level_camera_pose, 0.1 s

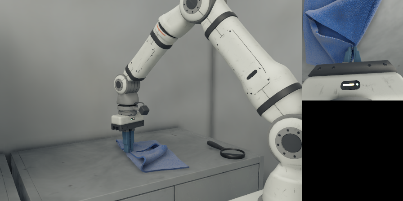R -80 311 1020, 0 100 0, -68 0 -73, 6. Camera 337, 0 14 99, 100 1 0
R480578505500600500432500427006

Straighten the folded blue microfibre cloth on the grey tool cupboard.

hold
